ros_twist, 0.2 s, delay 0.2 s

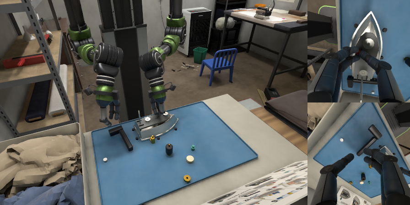R 416 -198 958, 0 -1 -100, -82 58 0, 22, tips 0 -20 146, 12 19 147, -12 19 147. L 358 15 881, -10 2 -100, 99 4 -10, 0, tips 0 8 145, 12 -8 145, -12 -3 145. Base. Camera 975 -220 1419, -76 26 -59, 36 93 -4

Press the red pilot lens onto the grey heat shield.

right_twist: {linear: {x: 0.000, y: 0.000, z: 0.000}, angular: {x: 0.00, y: 0.00, z: 0.00}}
right_gripper: {position: 0.022}
right_thumb: {thumb_x: 0.000, thumb_y: 0.000, thumb_z: 0.000}
right_index: {index_x: 0.000, index_y: 0.000, index_z: 0.000}
right_middle: {middle_x: 0.000, middle_y: 0.000, middle_z: 0.000}
left_twist: {linear: {x: 0.000, y: 0.000, z: 0.000}, angular: {x: 0.00, y: 0.00, z: 0.00}}
left_gripper: {position: 0.000}
left_thumb: {thumb_x: 0.000, thumb_y: 0.000, thumb_z: 0.000}
left_index: {index_x: 0.000, index_y: 0.000, index_z: 0.000}
left_middle: {middle_x: 0.000, middle_y: 0.000, middle_z: 0.000}
cmd_vel: {linear: {x: 0.000, y: 0.000}, angular: {z: 0.00}}
